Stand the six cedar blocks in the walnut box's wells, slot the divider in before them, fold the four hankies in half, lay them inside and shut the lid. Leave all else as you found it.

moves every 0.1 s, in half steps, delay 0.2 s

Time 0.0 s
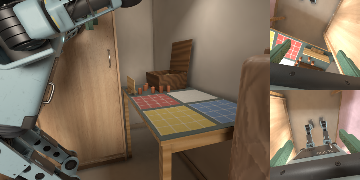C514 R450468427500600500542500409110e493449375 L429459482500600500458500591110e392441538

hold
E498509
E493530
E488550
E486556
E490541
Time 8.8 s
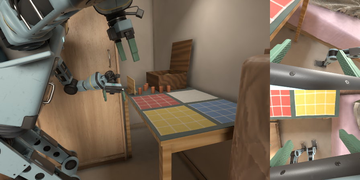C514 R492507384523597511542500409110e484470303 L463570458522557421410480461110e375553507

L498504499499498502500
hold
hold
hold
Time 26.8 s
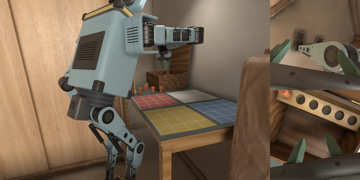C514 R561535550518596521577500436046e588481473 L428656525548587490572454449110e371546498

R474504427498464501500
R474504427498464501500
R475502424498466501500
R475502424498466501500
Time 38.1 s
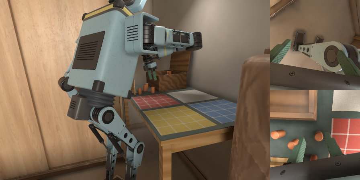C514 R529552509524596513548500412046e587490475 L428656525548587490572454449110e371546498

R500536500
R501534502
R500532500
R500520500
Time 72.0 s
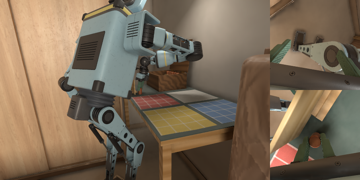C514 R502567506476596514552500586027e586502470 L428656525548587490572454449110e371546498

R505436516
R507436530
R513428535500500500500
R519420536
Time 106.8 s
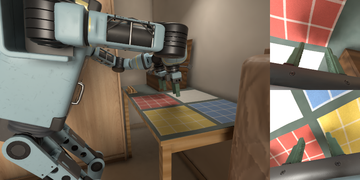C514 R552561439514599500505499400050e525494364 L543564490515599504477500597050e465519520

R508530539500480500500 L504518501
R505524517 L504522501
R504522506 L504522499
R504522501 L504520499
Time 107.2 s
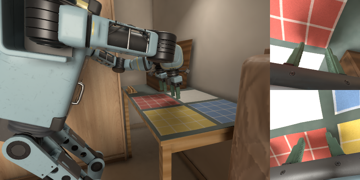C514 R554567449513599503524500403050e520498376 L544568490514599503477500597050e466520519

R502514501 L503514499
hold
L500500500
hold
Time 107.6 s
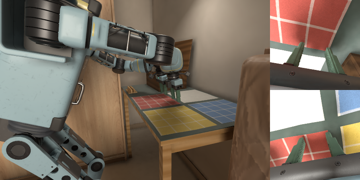C514 R555571450514599503524500403050e519500378 L545571490514599503477500597050e466521518

hold
hold
R502500501
R503500503
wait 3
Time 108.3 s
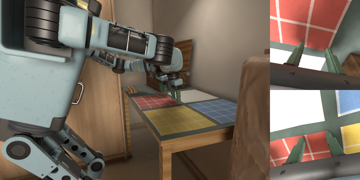C514 R555571450514599503524500403050e518500378 L545571490514599503477500597050e466521518

R501504498 L500504500
R501510498 L500506500
R500512500 L500510500
R500510500 L501510498
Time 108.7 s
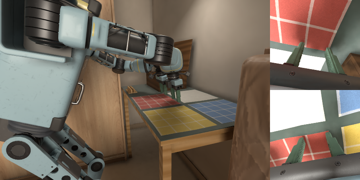C514 R555571450514599503524500403050e518500379 L545572490514599503477500597050e466521518

R500508500 L501510498
R500508500 L500508500
R500506500 L500506500
hold
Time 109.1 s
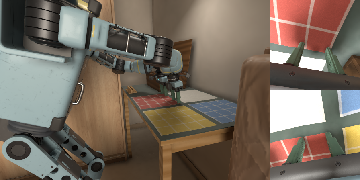C514 R555574450514599503524500403050e518501379 L545573490514599503477500597050e466522517

hold
L500504500499500502500
R500506500500500500493 L500504500499500502493
L501504498
R499506502500500500494 L501504498500500500492
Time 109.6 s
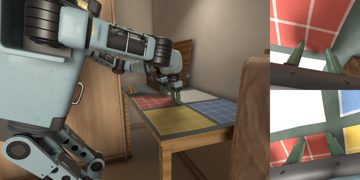C514 R555574450514599503524500403050e518502379 L545574490514599503477500597050e466522517

L501504498
R499506504500500500494 L501504498500500500496
L501506496
R499506504500500500495 L501506496500500500494
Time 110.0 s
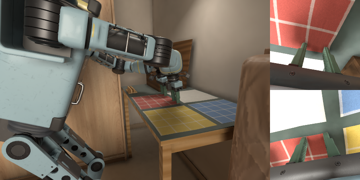C514 R555574450514599503524500403039e517502380 L545574490513599503477500597038e466522516

hold
R499506504499500502495 L503506499500500500495
R498506506 L503506497
R498506506500500500495 L501506498500500500494
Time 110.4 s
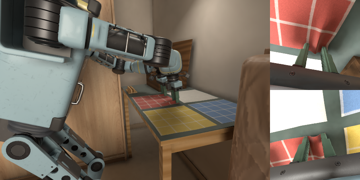C514 R555574450514599503524500403029e517502380 L545574489514599504477500597029e466522516

L501506496
R499504504500500500494 L501506496500500500495
hold
R501504504500500500496 L501506496500500500496
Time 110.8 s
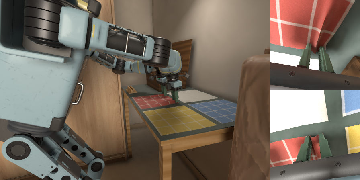C514 R554574451514599503524500403019e517502381 L545574489514599504477500597018e467522516

R500504506
R501504504502500501496 L501506496500500500497
R501504504 L502506494
R501504504500500500495 L501506496499500502495
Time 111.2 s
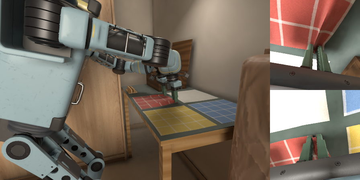C514 R554574452514599503523499403011e516502382 L546574488514599504477499597010e467522516

R498506506500500500495 L501506496
L501506496
hold
L501506496498500499500
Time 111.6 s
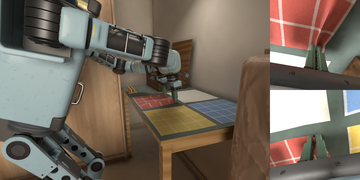C514 R554574452514599503523500403008e516502383 L546574488513599504477499597002e468522515

hold
hold
R497498503 L499498497
R495490502 L497490497e499492510
R496482501501500498500 L498482499501500498500
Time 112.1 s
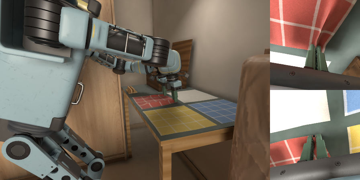C514 R554574452514599503523500403008e516502382 L546574487513599504477499597002e467522515

R496478499 L496478499
R494478498 L496480501
R492480499500500500500 L494482500501498498500
R486476497501500496500 L486476497499498496500
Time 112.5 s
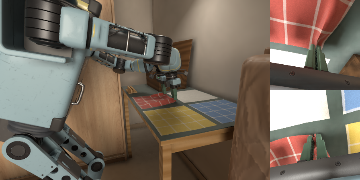C514 R553570452515599503523500403008e518500381 L545570487514599504477499597002e467521517

R477470494502500494500 L476470496500500494500
R471466492502500494500 L470466494502500494500
R469466491500500494500 L469468491502500494500
R471468492500500494500 L471468492502500494500
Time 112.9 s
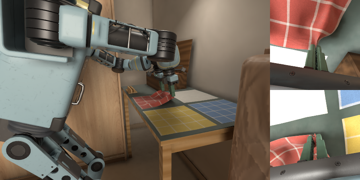C514 R549564452518598505523500403008e520497376 L541564486518598504476500597002e465520520

R470468494502500494500 L472470495499500496500
R472470496502500494500 L470472494499500496500
R472476495500500494500 L469476491502500494500
R470480494500500494500 L468478493503500492500
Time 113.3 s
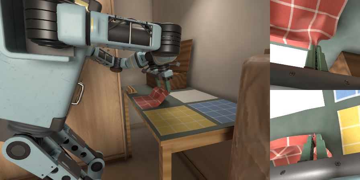C514 R543557450523597506523500403008e523493371 L535557485522597505476500597002e461519524

R468480495502500494500 L470478494502500494500
R470480494502500494500 L472478495502500494500
R470480494502500494500 L471480492502500494500
R468484493500500494500 L467484493501500492500
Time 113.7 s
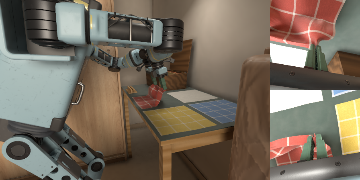C514 R536552449527596507523500403008e524490369 L528552483527596507476500597002e457519527

R467488493501500492500 L464490494501500492500
R465492492503500492500 L464492494503500492500
R463496491503500492500 L465496492502500494500e478496514
R463508491501500492500 L463508491501500492500
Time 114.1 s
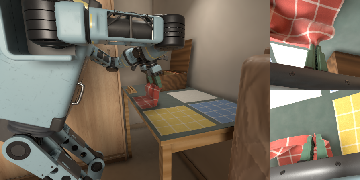C514 R530549447533594508523500403008e525487368 L521549482532594508476500597002e452519530

R460522492501500492500 L461522491501500492500
R458532492501500492500 L461528491503500492500
R463530491501500492500 L465526492503500492500
R477518494 L479516495
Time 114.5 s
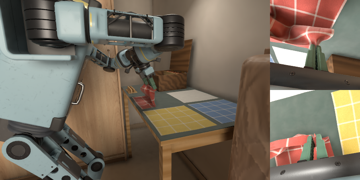C514 R521552446538592509523500403008e525488368 L513552480538592509476500597002e446519533

R492506499501500498500 L492506497
R500500500
hold
hold
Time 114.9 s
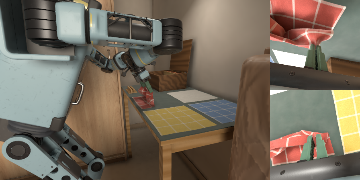C514 R517555445541590510523500403008e524490370 L509554479540591510476500597002e442521534

L500500500501500498500
R498504499502500494500 L498504499501500492500
R492508497505500485500 L492510497503500484500
R486512497506500477500 L486512497506500477500
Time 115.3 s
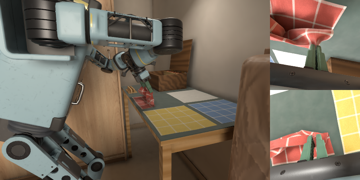C514 R517555445542590510523500403008e524490370 L509554479541590511476500597002e442521534

R486512497505500474500 L484510497507500473500
R485512499505500474500 L484510497505500474500
R484510497507500475500 L486510497505500474500
R482514496506500470500 L486516497508500471500
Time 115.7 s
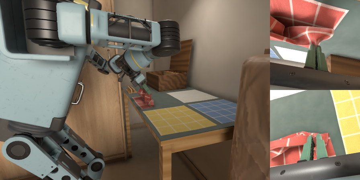C514 R515557444556582513523500403008e523491373 L506557478556582514476499597002e436523535

R480520495507500467500 L484522497509500467500
R478524497508500465500 L482524496508500465500e452516498
R478524497508500465500 L480522495509500463500e452516498
R484518498505500472500 L482516496506502470500
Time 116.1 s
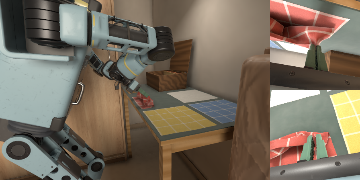C514 R511561443573566518523500403008e519494379 L503561477572567518476499597002e427527535

R492508499503500486500 L490508499
L498502499501500496500
hold
R500500500500500500500 L500500500
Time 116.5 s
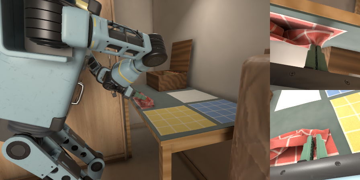C514 R508564443583553520523500403008e514499387 L500563477582553520477500597002e419529534

hold
R504492501 L506490502
R514478503501500498500 L514476503501500498500
R522466503 L520466503
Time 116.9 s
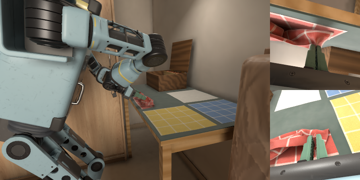C514 R508564443583553520523500403008e514499387 L500564477582553520477500597002e419529534

R522462503501500498500e508454503 L522462503501500496500
R522462503501500496500e506448506 L520462503
R520462505501500496500 L518468504501500496500
R516472503 L512482502
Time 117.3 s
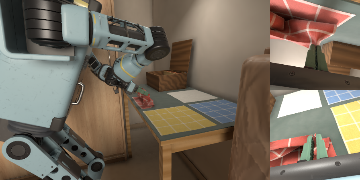C514 R512556444584551520523500403008e516493386 L504556477583551520477499597002e422528534

R508486501
L502498501
hold
hold
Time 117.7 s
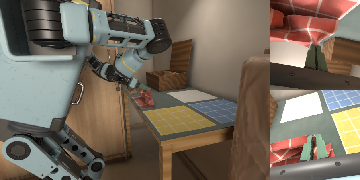C514 R515552444584550520523500403008e517487386 L507553478584550521477499597002e424528534

hold
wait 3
R512490502499500497500 L511490504
R523480506 L523480506499500497500
R528478505501500498500 L530474506
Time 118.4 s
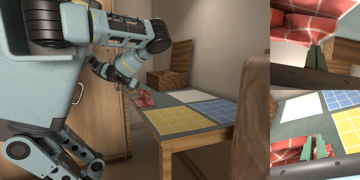C514 R515552444584550520523500403008e517487386 L507553478584550521477499597002e424527535

R526480505501500498500 L530476506499500497500e523488502
R528478505501500496500 L527476507501500498500
R528476505 L527478507501500498500
R527478507501500498500 L528476505499500497500
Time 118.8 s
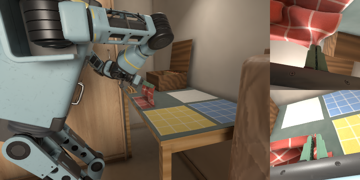C514 R521547445585548520523500403008e518483384 L513547479585549520476500597002e427526535

R523478506501500498500 L524476504499500496500
R514488503 L516484503
R506496502
hold
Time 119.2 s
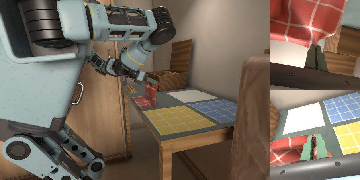C514 R526542447586547520523500403008e519479382 L518542481586547521476501597002e431524535

hold
hold
hold
hold
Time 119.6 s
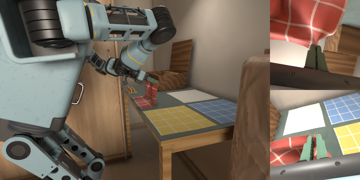C514 R526542447586547520523500403008e520479382 L518542481586547520476501597002e431524535

L502500501
R506500502 L506500502 B498500500
R512500502 L509500503 B495500500
R516498503 L513500505 B492500500
R518498504 L518498504 B490500500
R521500505 L523498506 B488500499
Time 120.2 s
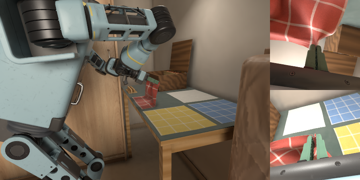C514 R527542447586547520523500403008e519479381 L519543481586547520477501597002e431524535

R525500507 L525500507 B487500499
R527500507 L527500507 B486500499
R529500508 L527500507 B485501500
R529500508500498500500 L529500508e518494498 B484501500
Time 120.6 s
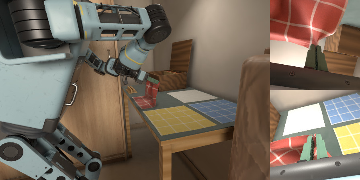C514 R527542447586547520523500403008e515478379 L519543481586547520477501597002e428524533

R528500510 L529500508e518494498 B484500499
R527500507 L527500507e516496497 B485500499
R526500505 L525500507500498500500e512498496 B487500499
R523500506 L523500506 B488500500
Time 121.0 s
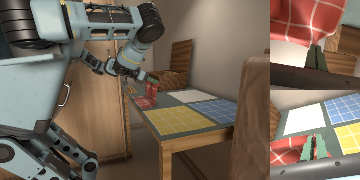C514 R527542447586547521523500403008e509478376 L519542481586547520477501597002e425523531

R519500507 L521500507 B490500500
R516502503 L513500505 B492500500
R511500504 L509500503 B494500500
L508500501
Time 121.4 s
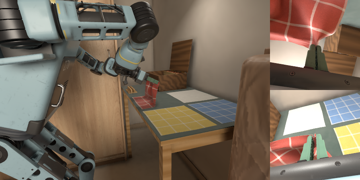C514 R526542447586547520523500403008e504477374 L518542481586547521476501597002e423523529

R502500501
hold
hold
hold
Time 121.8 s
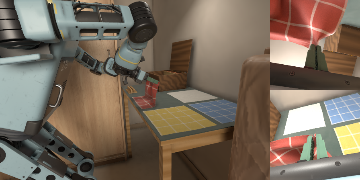C514 R527542447586547521523500403008e502477373 L519542481586547521476501597002e422523528

hold
L500500500
hold
hold
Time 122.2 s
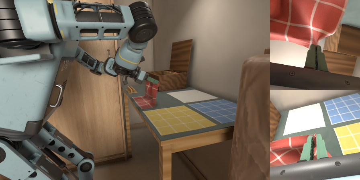C514 R527542447586547521523500403008e502477373 L519542481586547521476501597002e422523528

hold
R490504499501500498500 L491502497501500498500
R480506497 L480504495501500496500
R473508497501500496500 L474504495501500496500
R474506495501500496500 L474504495501500496500
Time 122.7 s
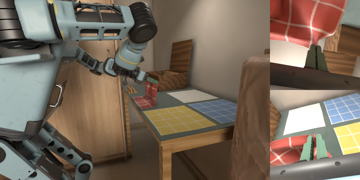C514 R525543447586546521523500403008e502478373 L517543481586546521476500597002e422523528

R477506494501500496500 L477506494501502496500
R477506494501500496500 L477506494501502496500
R474512495499500496500 L473512493501500496500
R472514495500500494500 L470516494502500494500
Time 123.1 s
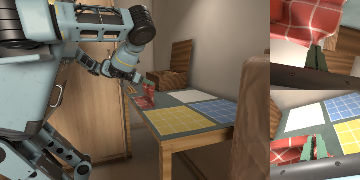C514 R520544446587544521524500403008e502479375 L512544479588544521477500597002e418525529

R471516492502500494500 L470518494502500494500
R469518491501500496500 L471518492502500494500
R473520493501500496500 L474520491e483506500
R475522493501502496500 L475522493499500497500e485504501
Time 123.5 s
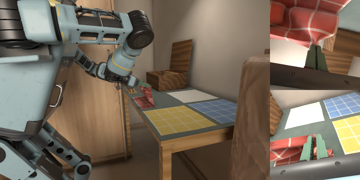C514 R514547444589540522524500403008e500482378 L506547478589540521477500597002e413526529

R477524494 L475522493499500497500e484506499
R477524494501500498500 L477524494501500498500
R480524495 L480526495
R482528496 L482530496
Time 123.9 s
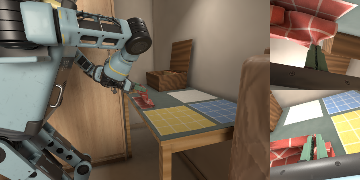C514 R508552443590538521523500403008e498487381 L500551476590538521477500597002e409528529

R482530496 L483530494
R485530495 L485530495
R489532496 L486532497
R492532497 L488532498
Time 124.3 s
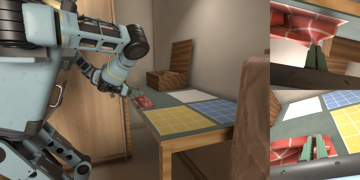C514 R504558442590538522523500403008e497491383 L496558475590538522477500597002e405530528

R492532499 L491532497
R492530499 L492530497
R494520498 L496518499
hold
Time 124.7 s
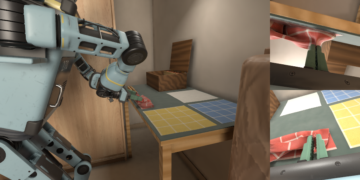C514 R503565441590538522523500403008e495496384 L494564475590538522477500597002e403532527

hold
L500500500
R502496501 L502498501
R509482503 L510484501e511492504
R519468507 L520468505e519488507
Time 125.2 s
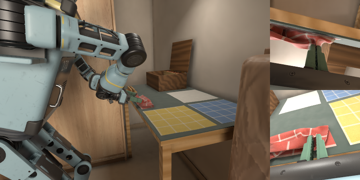C514 R502566441590538522523500403008e494498385 L494566475590538522477500597002e402533526

R525462507 L523462506e519488507
R523462506 L523464506e519490507
R523462506 L524462504e520490505
R525462507 L523462506e520490505
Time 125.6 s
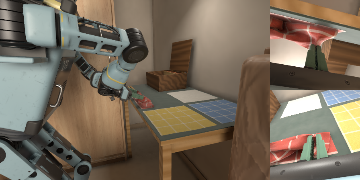C514 R506561442590538522523500403008e496493383 L497561476590538522477500597002e405531527

R529464508 L529464508e520488503
R531468509 L531468509e522490503
R533470509 L533468507e525490502
R533474507 L533470507e525490502
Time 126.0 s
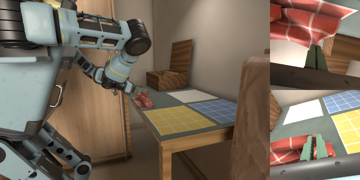C514 R511553444590538522523500403008e498487381 L503553477590538522477500597002e409529528

R535470510 L533470507
R533472509 L533476509
R533478507 L533480509
R532484507 L531486509
